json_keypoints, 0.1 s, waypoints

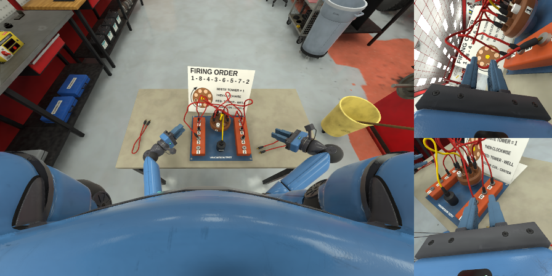R 432 -349 221, 66 61 -45, 68 -73 0, 23. L 502 147 154, 76 -65 2, -10 -15 -98, 23. Base. Head 0 63. Camera 93 0 832, 45 0 -89, 0 -100 0
{"right": {"points": [353.1, -421.8, 274.2, 416.8, -332.7, 220.7, 446.5, -364.5, 220.7]}, "left": {"points": [410.7, 224.7, 152.3, 499.5, 143.4, 133.1, 504.0, 149.9, 175.8]}, "base": [0.0, 0.0, 0.000], "head": [0.000, 1.099]}

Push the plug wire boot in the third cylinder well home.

{"right": {"points": [352.6, -423.4, 273.3, 415.9, -333.8, 219.9, 445.8, -365.4, 220.2]}, "left": {"points": [432.3, 234.5, 154.2, 498.7, 134.0, 135.1, 504.7, 139.3, 177.8]}, "base": [0.2, -0.2, -0.001], "head": [0.006, 1.097]}
